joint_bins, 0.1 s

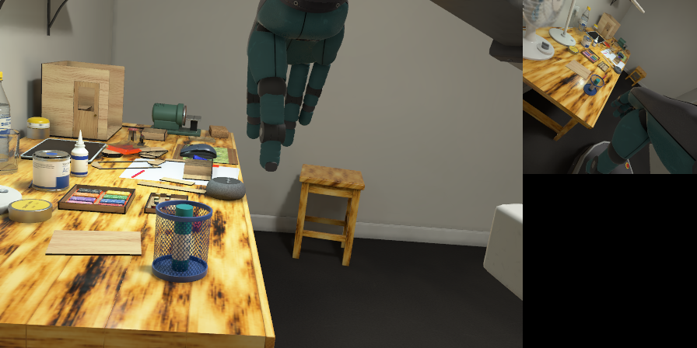R joints -112 105 112 -38 -115 98, -58 547 1005, 0 0 -100, 100 0 0, 91, tips 15 -10 122, 19 103 119, 4 89 124, -13 95 122, -28 97 101. Torso joints 551. Camera -513 596 1082, 97 -11 -23, -9 -99 11

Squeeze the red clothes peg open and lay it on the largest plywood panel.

128 128 128 128 128 128 182 128 128 128 128 128 128 129 122 119 129 117 113 132 110 113 128
